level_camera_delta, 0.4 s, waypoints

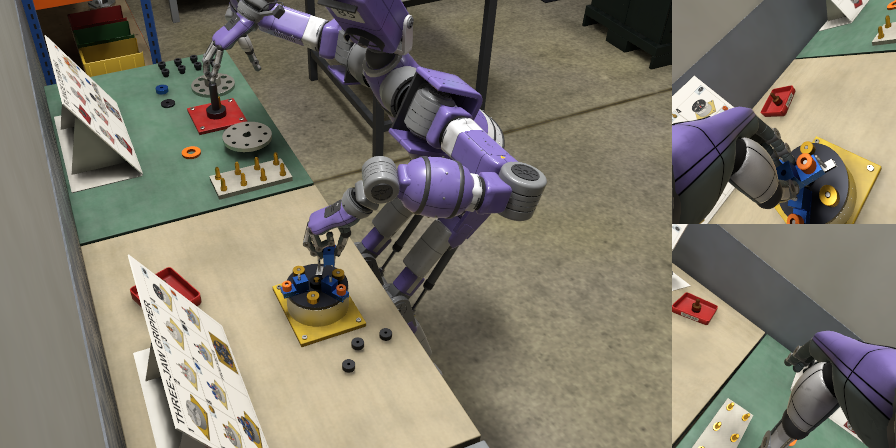R -266 879 1648, 0 100 0, -90 0 -43, 96, tips 15 -12 123, 21 106 124, 4 106 125, -13 107 122. L -39 1044 1176, 0 100 -1, 100 0 -8, 17, tips 15 -30 124, 24 -62 126, 6 -62 125, -10 -42 56. Base. Camera 1211, -1 64 77, 100 2 0

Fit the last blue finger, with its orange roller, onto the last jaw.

R500500500500500500500 L477513537501507500486t502476492i498513496m500513494r500500500 B500500500
